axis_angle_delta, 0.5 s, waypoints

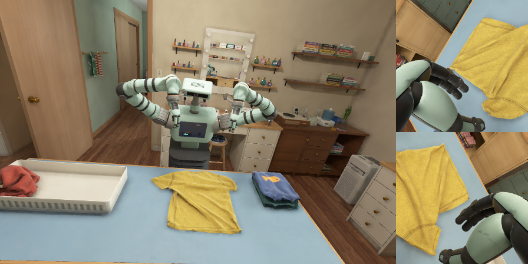R 387 -125 1160, -28 -8 -96, 92 27 -30, 40, tips 13 13 104, 18 65 105, 3 65 105. L 388 185 1160, -28 8 -96, -92 26 29, 40, tips 12 -13 105, 18 -66 106, 3 -65 106. Base. Camera 1271 -110 1514, -91 12 -41, 8 99 11

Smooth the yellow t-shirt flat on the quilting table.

right position: -0.1 -0.2 0.0; rotation: 0.75 -0.66 0.02 0.2; gripper: 4.0; thumb: 0.0 0.0 0.0; index: 0.0 0.1 0.0; middle: 0.0 0.0 0.0
left position: -0.1 -0.2 0.1; rotation: 0.74 -0.67 -0.06 0.2; gripper: 4.0; thumb: 0.0 0.0 0.0; index: 0.0 0.0 0.0; middle: 0.0 -0.1 0.0
base: 3.1 1.7 0.0
